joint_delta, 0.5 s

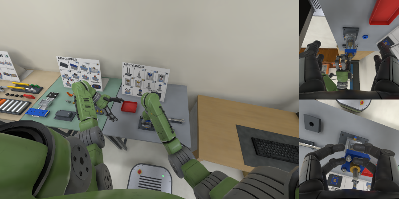R joints -37 3 29 84 114 154 43, 418 54 151, 0 0 -100, -31 95 0, 15, tips 18 -16 130, 18 16 131, -18 16 130, -18 -16 131. L joints 34 -11 72 37 143 165 -96, 449 281 201, 0 -65 -76, 100 0 0, 126, tips 18 74 147, 18 -74 147, -18 -74 147, -18 74 147. Torso joints 830. Base. Camera 105 12 847, 58 8 -81, 14 -99 0

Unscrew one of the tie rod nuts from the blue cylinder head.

R494524461521485517672498t500503500i500498500m500497500r500502500
